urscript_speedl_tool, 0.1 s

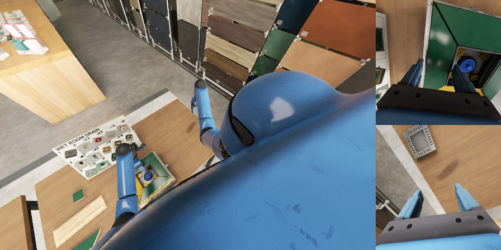R 76 722 603, 0 100 -1, -90 0 -43, 74. L -315 825 228, 3 100 -5, 65 -6 -76, 66. Base. Camera 942, 0 84 54, 100 0 0

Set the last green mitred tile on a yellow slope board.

speedl(in_tool([0.000, 0.000, 0.000, 0.00, 0.00, 0.00]), a=5) # right
rq_move(55) # right
speedl(in_tool([0.001, 0.003, -0.036, 0.00, 0.00, 0.00]), a=5) # left
rq_move(76) # left
set_base([0.000, 0.000, 0.00])
